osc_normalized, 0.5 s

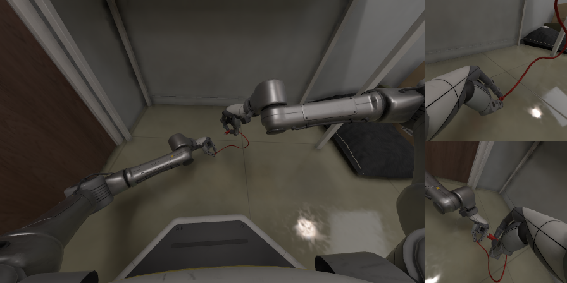R 559 -99 333, -1 2 -100, 79 61 0, 0, tips 18 42 122, 19 63 124, 7 48 70, -11 46 62. L 625 -35 105, -17 -53 -83, -93 37 -4, 0, tips 17 -40 134, 25 -59 136, 7 -48 68, -11 -46 60. Base. Head -3 48. Camera 132 -4 754, 67 -3 -75, -5 -100 0

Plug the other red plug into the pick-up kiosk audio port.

[-0.036, -0.181, -0.291, -0.011, 0.000, 0.093, 1.00, 0.000, 0.000, 0.000, 0.000, 0.000, 0.000, 0.000, 0.000, 0.000, 0.000, 0.000, 0.000, 0.025, 0.130, 0.257, 0.241, -0.248, -0.238, 0.99, 0.006, 0.000, 0.000, -0.003, -0.021, 0.013, 0.000, 0.000, 0.000, 0.000, 0.000, 0.000, 0.000, 0.000, 0.000, 0.000, 0.000]
